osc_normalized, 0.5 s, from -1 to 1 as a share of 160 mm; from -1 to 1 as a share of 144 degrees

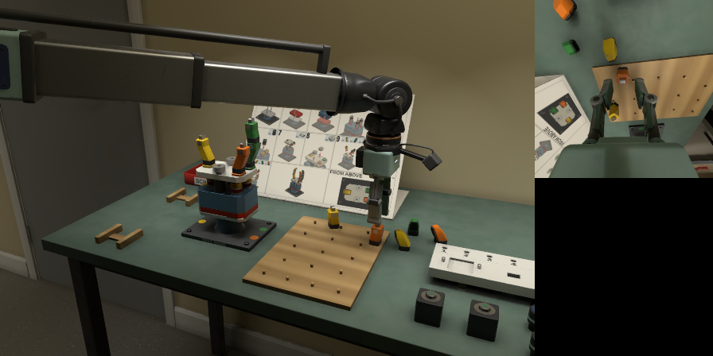R 637 -651 81, 0 0 -100, -100 4 0, 36. Base. Camera -176 -850 456, 82 45 -35, 47 -88 -2

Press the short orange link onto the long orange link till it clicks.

[0.004, 0.008, -0.228, 0.000, 0.000, 0.000, 0.25, 0.000, 0.000, 0.000]
